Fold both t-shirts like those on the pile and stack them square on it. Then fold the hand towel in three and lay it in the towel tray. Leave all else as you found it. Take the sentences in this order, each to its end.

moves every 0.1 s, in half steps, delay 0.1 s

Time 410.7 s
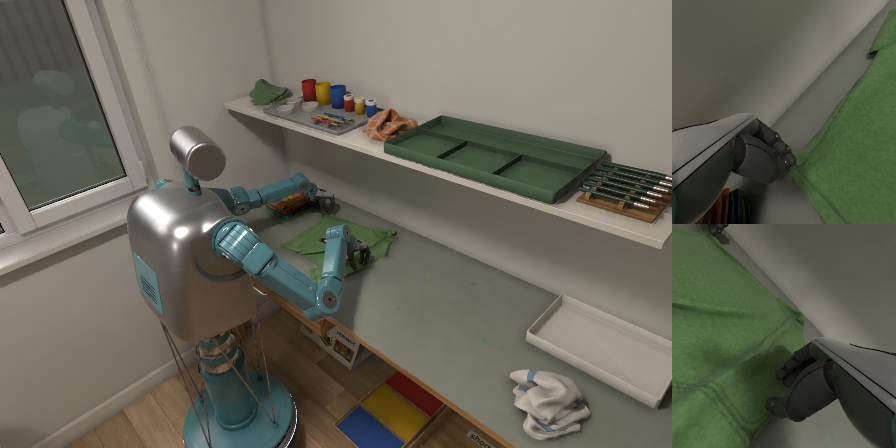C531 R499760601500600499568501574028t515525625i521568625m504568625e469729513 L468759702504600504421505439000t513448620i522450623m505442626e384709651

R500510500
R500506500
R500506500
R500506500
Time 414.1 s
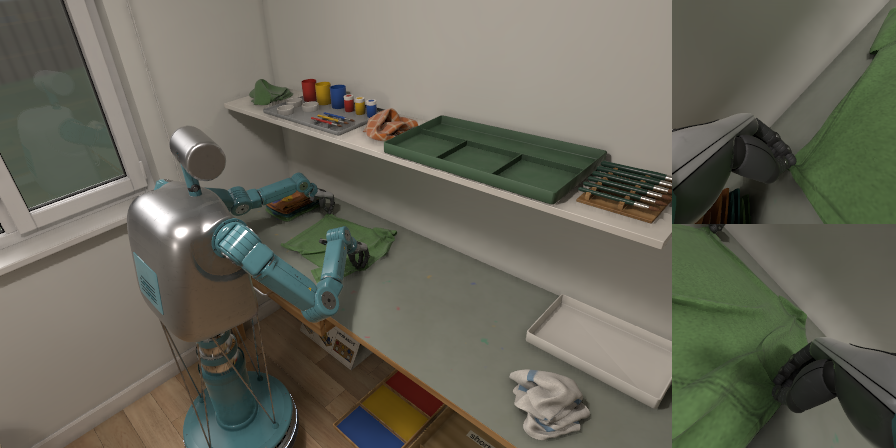C531 R499762601500600500568500574000t516543622i521557624m504557624e468730513 L468759702504600504421505439000t513448620i522450623m505442626e384709651

Rt504528484i499480490m501491495
R500506500t504531482i498478489m501490495
Rt505531481i499477488
R500506498m500490496
Rt505532482i498476489
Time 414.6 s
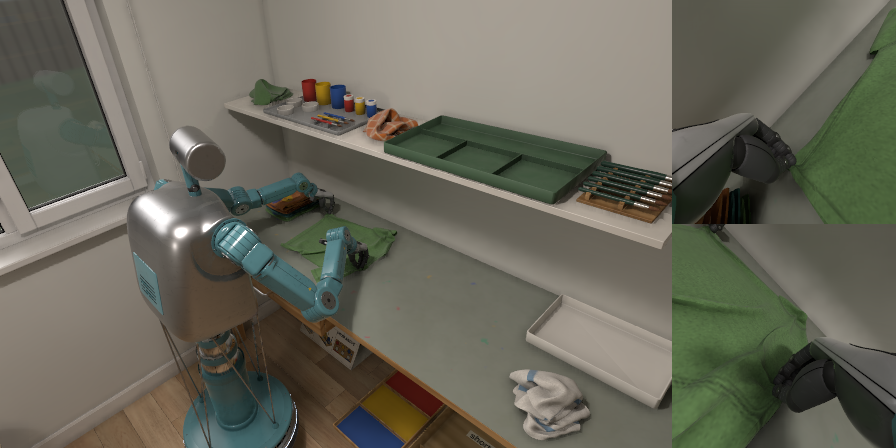C531 R499762601500600500568500574000t516544622i521557624m505555623e468730513 L468758702504600504421505439000t513448620i522450623m505442626e384709651

Rt505532481
Ri499476488m500490495
Rt505534480i498475487m500489495
hold
hold
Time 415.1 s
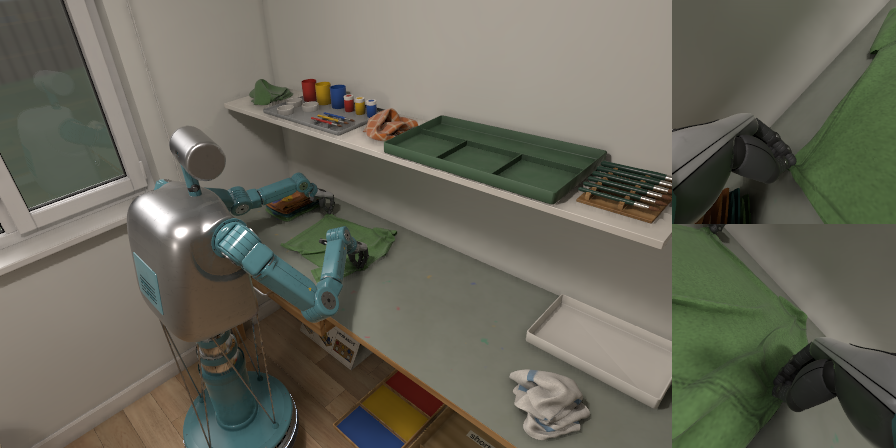C531 R499762601500600500568500574000t516544622i521556625m505554624e468730513 L468759702504600504421505439000t513448620i522450623m505442626e384709651

hold
R501496496
R504492491
R509486487
R511482486i499474487
R511484486
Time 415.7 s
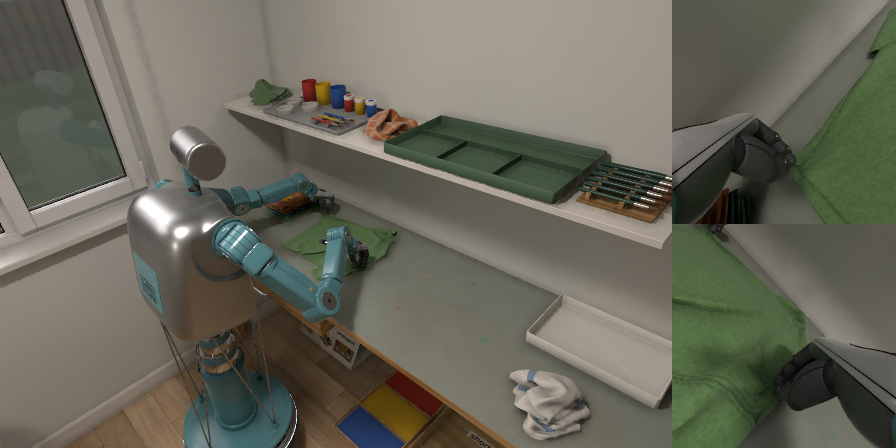C531 R500760599500600499568501574000t516544622i521556625m505553624e469729512 L468759702504600504421505439000t513448620i522450623m505442626e384709651

R511490484
R512496480
R512496480t505535479
R510498480
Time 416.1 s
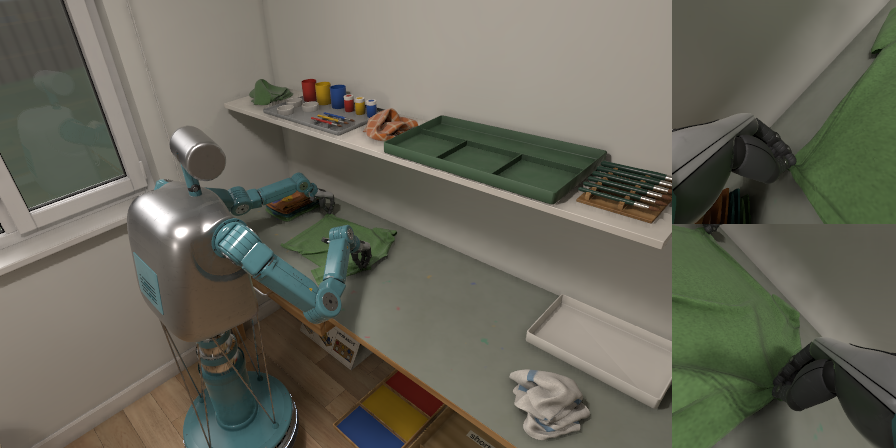C531 R502758596500600499568500574000t516543623i520556625m505553623e470728509 L468759702504600504421505439000t513448620i522450623m505442626e384709651

R510500480
R509500483
R507500487t506527483m500492496
hold
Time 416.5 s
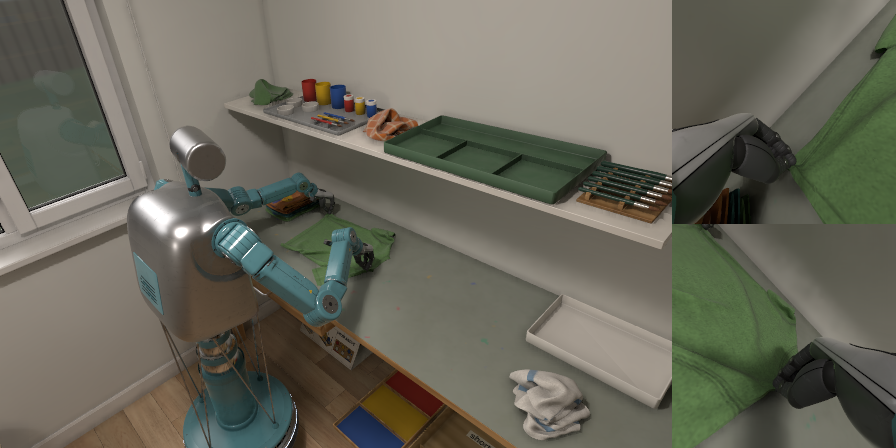C531 R504758592500600499568500574000t515550620i521554624m505551622e471727505 L468759702504600504421505439000t513448620i522450623m505442626e384709651

R499500504
hold
hold
hold
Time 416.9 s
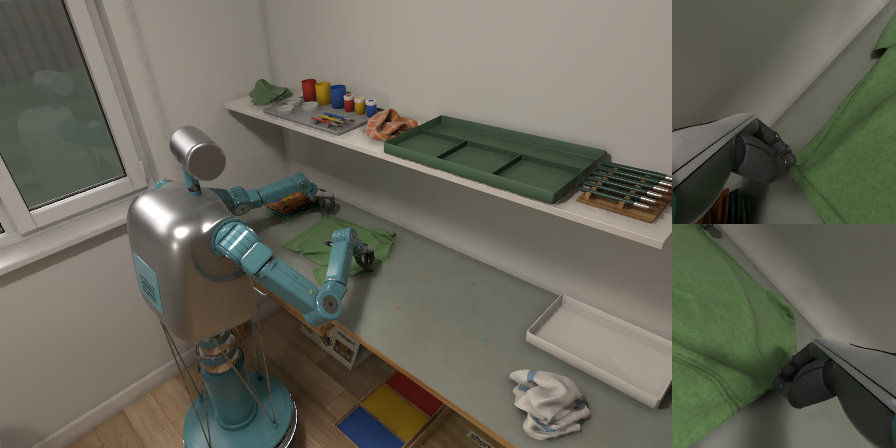C531 R505757592500600499568501574000t515550620i521554625m505551623e471727505 L468759702504600504421505439000t513448620i522450623m505442626e384709651

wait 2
Rt505524486i499478489m500493497
R500502500t503510495i499488494m500499499
Rt501488503i500504500m499510502
R500502502t500486504i501503501m499507503
R499502504t500482504i501507501m499511503
R499498506t500491502i500503501m500503501
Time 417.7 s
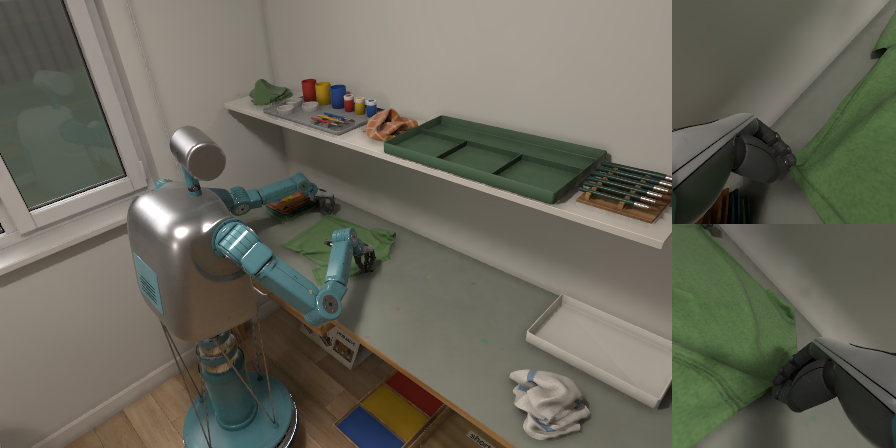C531 R505758592500600499568501574003t515539623i521558625m504558625e471727505 L468759702504600504421505439000t513448620i522450623m505442626e384709651

R500488508t500491501i500507500m500507500
R502476509502500498500t500498500i500501500m500501500
R504456511t500494500i500506500m500506500
R508442514503500496500t500499500i500501500m500501500
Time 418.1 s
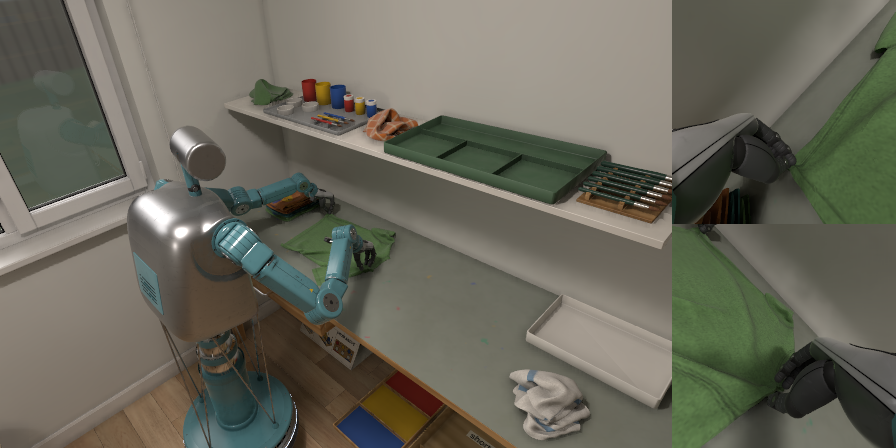C531 R505755593500600500568500574018t515530625i521563626m504564626e471726507 L468759702504600504421505439000t513448620i522450623m505442626e384709651

R511442518505500497500t500494500i500506500m500506500
R512454523504498499500t500490500i500510500m500509500
R513472527505498497500
R514486533505496495500
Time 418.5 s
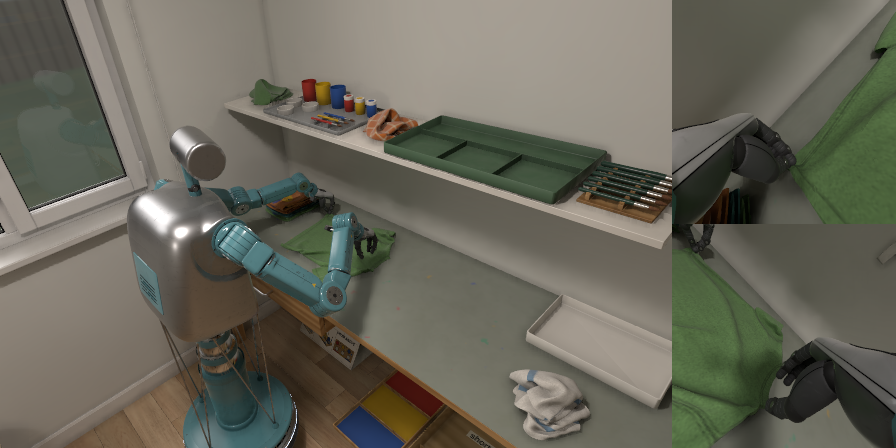C531 R507743598502600503567496574035t515522625i521572626m504572626e475723511 L468759702503600504421505439000t513448620i522450623m505442626e384709651

R518494544505496495500
R520498555507496495500
R524500566507496493500
R527498572507496493500
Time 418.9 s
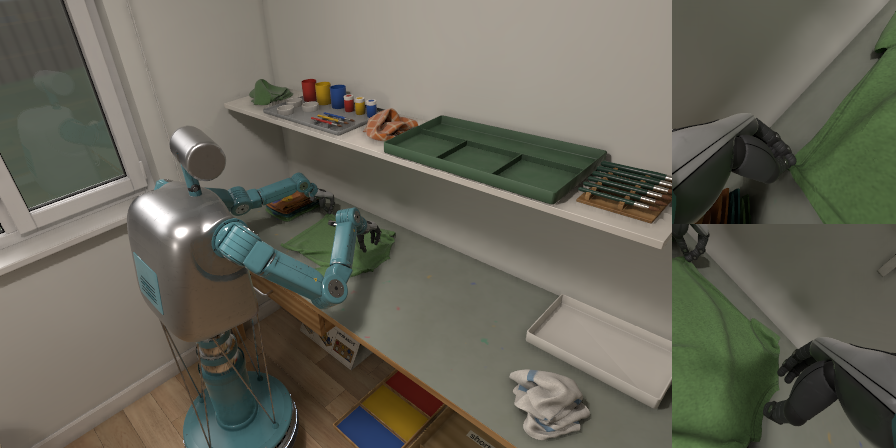C531 R511742608506600507565491576041t515519625i521576626m504575626e476723519 L468759702503600504421505439000t513448620i522450623m505442626e384709651

R527496581507496493500
R529498591507496493500
R533498600507496493500
R537498605507496493500
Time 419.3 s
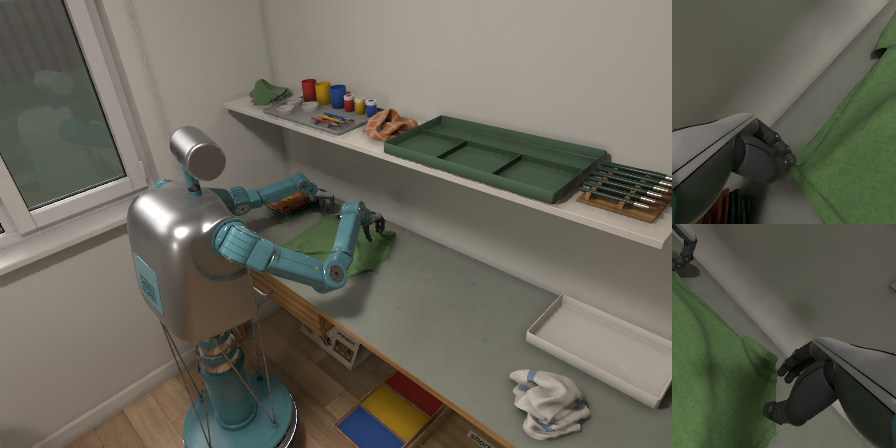C531 R518742626509599512562485577041t515519625i521576626m504575626e476719533 L468759702503600504421505439000t513448620i522450623m505442626e384709651

R535498592507496495500
R529498571505496495500
R517498538
R506500513
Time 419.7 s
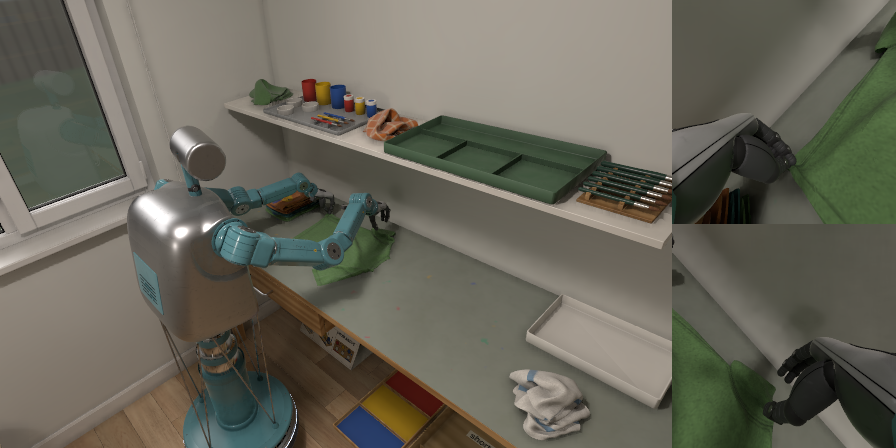C531 R524741643512598516559481578041t515519625i521576626m504575626e474710551 L468759702503600504421505439000t513448620i522450623m505442626e384709651

hold
hold
hold
R500500498 L498500498 B501500500
R495500493 L493500495 B504500500
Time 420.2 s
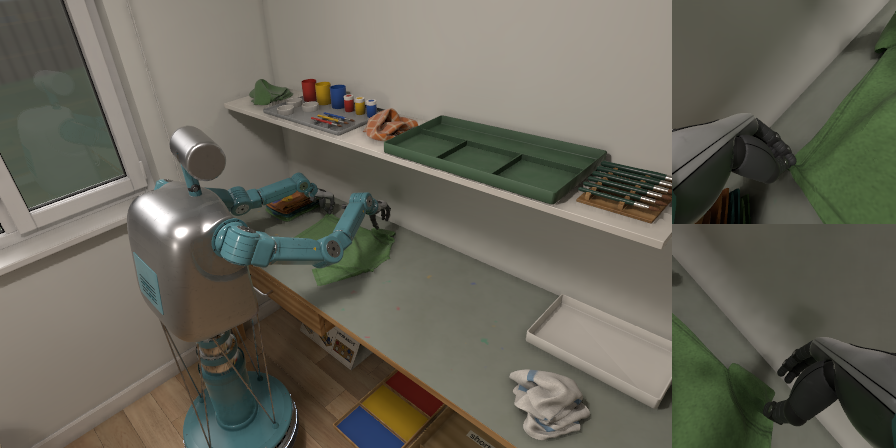C531 R525741644513598516559479578041t515519625i521576626m504575626e474709552 L468759702504600504421505439000t513448620i522450623m505442626e384709651

R490500490 L488500489 B507500500
R486502487 L484502487 B510500500
R483500484 L483502484 B512500500
R483500484 L485500485 B511500500
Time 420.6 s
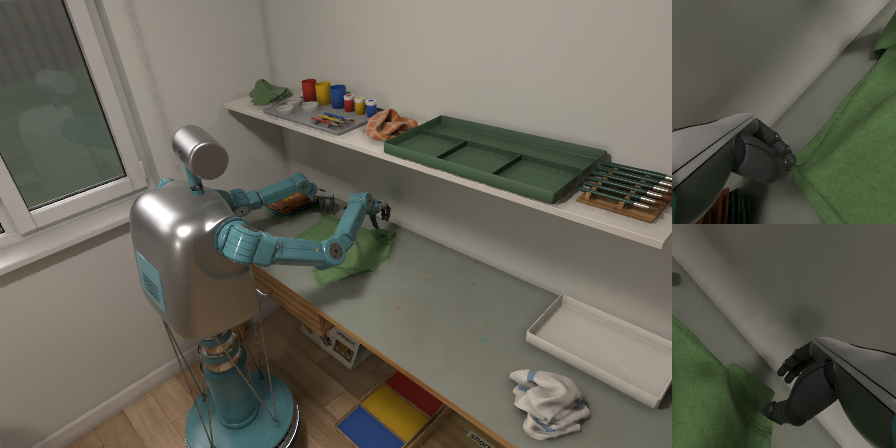C531 R525741644513598516559479578041t515519625i521576626m504575626e476712552 L468759702504600504421505439000t513448620i522450623m505442626e382713653

R486500487 L486500489 B509500500
R492500490 L489500492 B506500500
hold
hold
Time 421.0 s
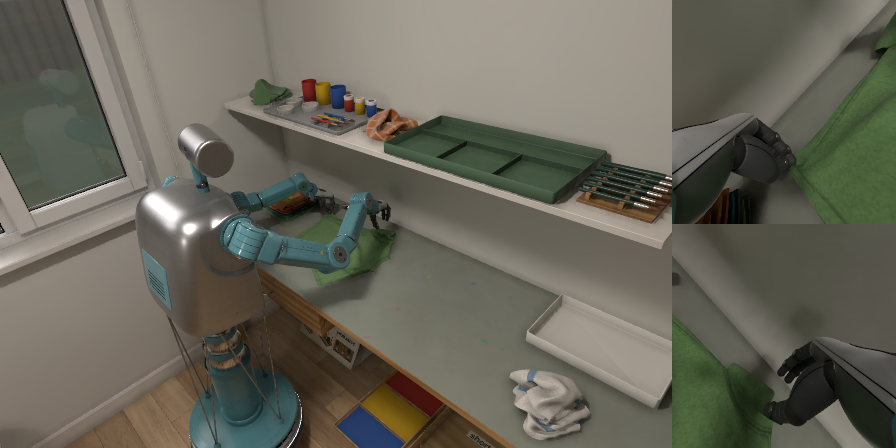C531 R525741644513598516559479578041t515519625i521576626m504575626e479715551 L468759702504600504421505439000t513448620i522450623m505442626e381717656

R498500500
hold
hold
hold
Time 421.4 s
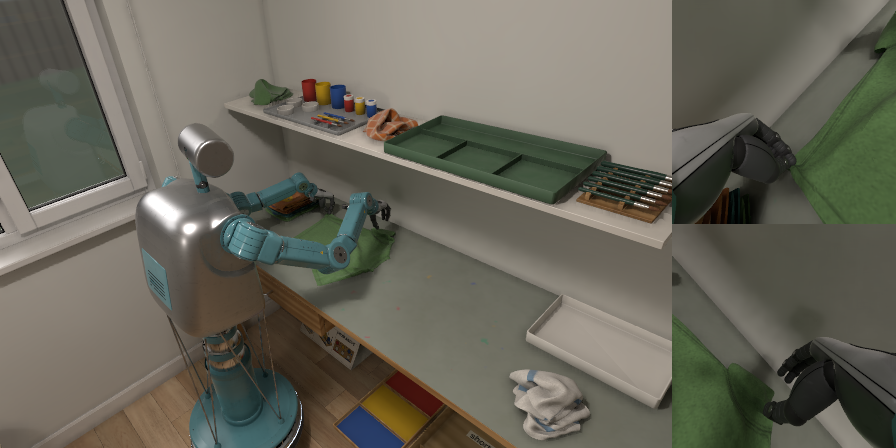C531 R525741644513598516559479578041t515519625i521576626m504575626e479715551 L468759702504600504421505439000t513448620i522450623m505442626e381717656

hold
R500498500 L500498500
Re504506501 Le499508504
R500498500e508514502 L500498500e499518506
Re512522502 Le498528510
Re514526503 Le500532512
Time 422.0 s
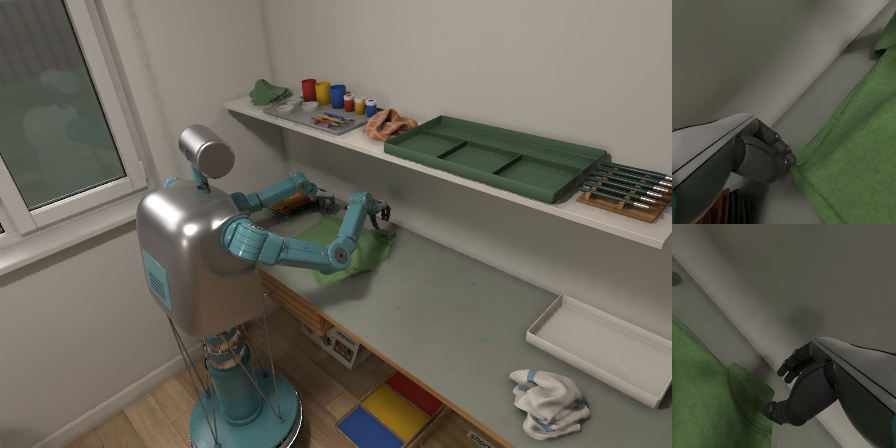C531 R525741644512598516559480578041t515519625i521576626m504575626e479716551 L468758701504600504421505439000t513448620i522450623m505442626e381719657

Re513528505 Le499534514
Re513526505 L500500502e502532513
R500500500e511520504 Le502524509
Re506512501 L500500500
